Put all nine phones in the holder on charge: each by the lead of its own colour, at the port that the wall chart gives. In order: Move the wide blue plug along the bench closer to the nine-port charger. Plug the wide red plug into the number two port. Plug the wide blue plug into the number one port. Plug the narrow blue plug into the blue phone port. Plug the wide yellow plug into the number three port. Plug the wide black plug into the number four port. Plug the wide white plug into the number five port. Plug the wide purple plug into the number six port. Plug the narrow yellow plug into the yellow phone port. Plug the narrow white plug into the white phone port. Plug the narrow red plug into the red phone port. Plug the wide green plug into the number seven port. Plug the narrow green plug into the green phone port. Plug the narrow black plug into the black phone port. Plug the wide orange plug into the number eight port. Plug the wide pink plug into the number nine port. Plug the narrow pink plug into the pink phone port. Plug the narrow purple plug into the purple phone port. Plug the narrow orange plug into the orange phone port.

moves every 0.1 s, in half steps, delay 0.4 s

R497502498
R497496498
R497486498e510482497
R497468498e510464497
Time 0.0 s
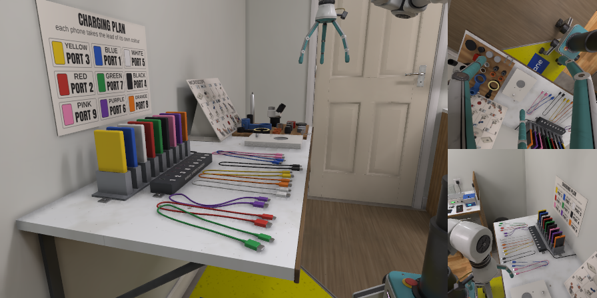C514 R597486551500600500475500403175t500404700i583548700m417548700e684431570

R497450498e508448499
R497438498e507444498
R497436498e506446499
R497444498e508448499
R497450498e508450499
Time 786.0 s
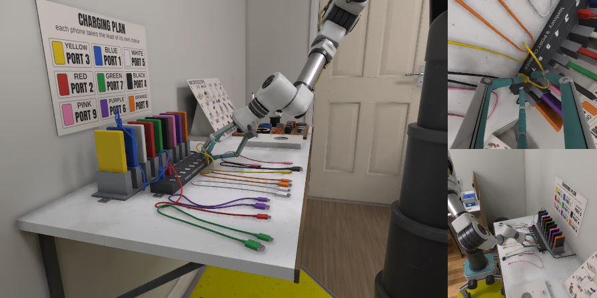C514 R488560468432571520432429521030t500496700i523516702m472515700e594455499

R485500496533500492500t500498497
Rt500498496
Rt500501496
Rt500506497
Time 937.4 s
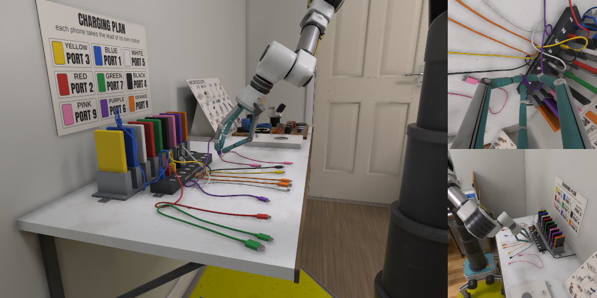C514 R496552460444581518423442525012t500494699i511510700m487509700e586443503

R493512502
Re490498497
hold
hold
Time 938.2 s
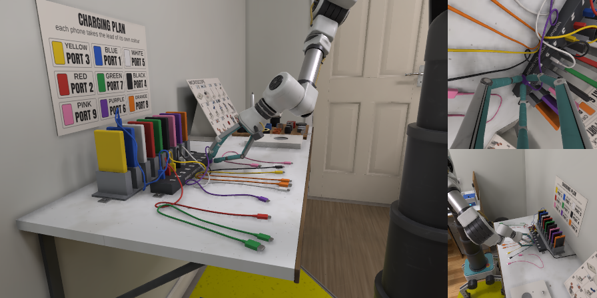C514 R491560464432571520433429521012t500494699i511510700m487509700e585449500

hold
hold
R501500498
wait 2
R498502503503500512500
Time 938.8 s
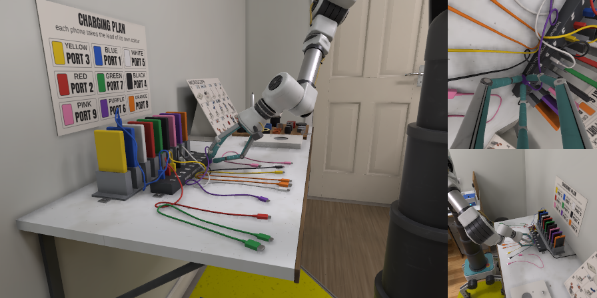C514 R491560464432571521432429521012t500494699i511510700m487509700e585449500

R494502505508500523500
R491502506506500522500
R486500505505498514500
R486500505
R488502503
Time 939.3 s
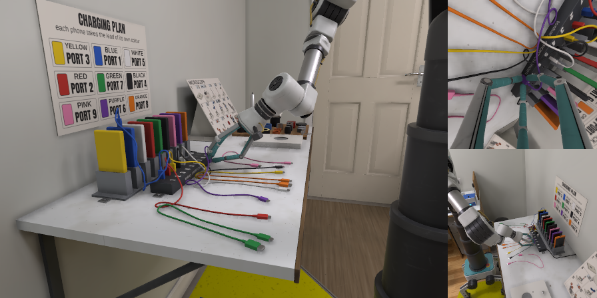C514 R490560464429567522436425520012t500494699i511510700m487509700e586451499

R489502504
R489500504
hold
Ri491499497m506493498
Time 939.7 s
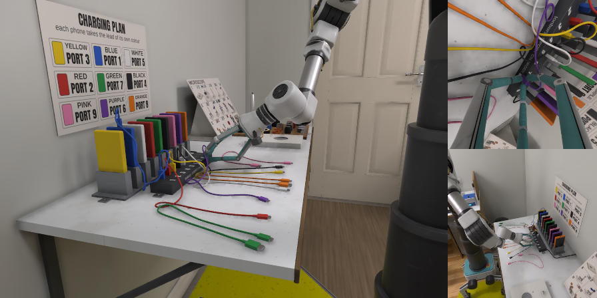C514 R487559465425562523441421518012t500494699i511510700m487509700e586453498

Ri493499498m508491497
Rt500502500i494499498m509492497
Rt500504500i495500499m512496497
Rt500506499i496500499m515500496
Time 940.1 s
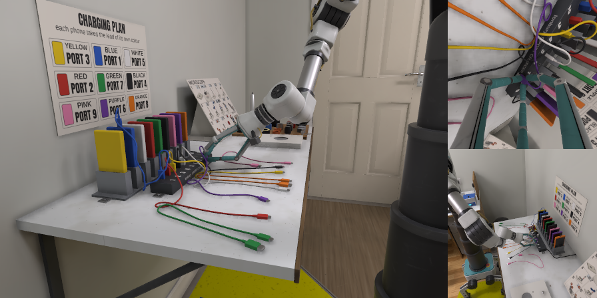C514 R487559465425562522441422517012t500493700i511509700m487508700e585453498

Rt500508498i496500499m516502496
Rt500502498i507504500m493503500
Rt500502498i505504499m492500499
Rt500501498i505504498m491498499
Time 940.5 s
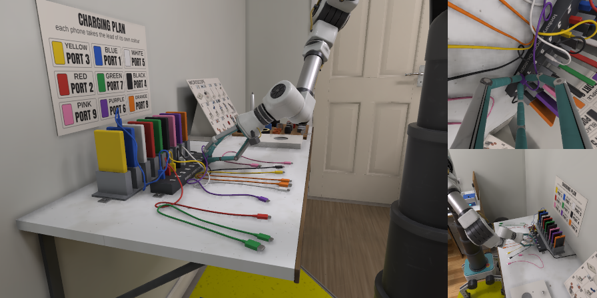C514 R487559465425562522441422517010t500492701i511509700m487503700e585453498

Ri502502500m495501500
Rt500503500i500500501m499502501
Rt500504501i499499501m501502501
hold
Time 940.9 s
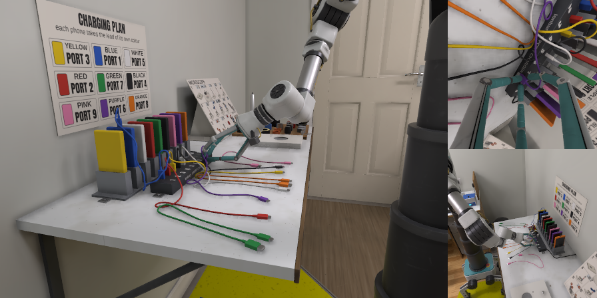C514 R486559465425562523441422518020t500493699i517513698m479504699e585453498

Rt500504501m502500500
Rm501500500
Rt500504499
hold
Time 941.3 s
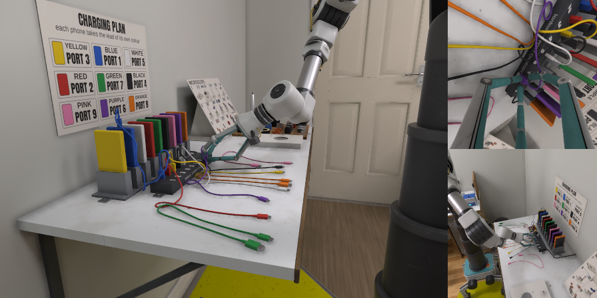C514 R487559465425562522440422518019t500494700i516512699m480506700e585453498

Rt500502497
Rt500500498
Rt500500498
hold
Rt500502500i507501500m496507500
Rt500504501
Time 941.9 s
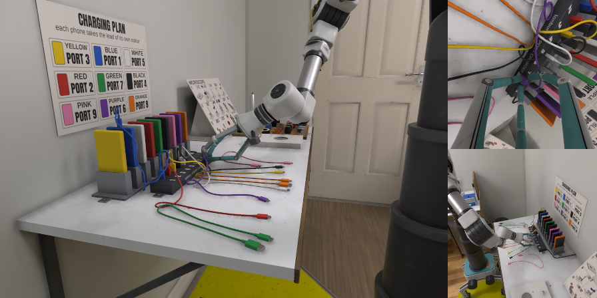C514 R486559465425562522440422518019t500493699i516512699m480506700e585453498

hold
R497502500t500504501
Rt500504500
Rt500504500
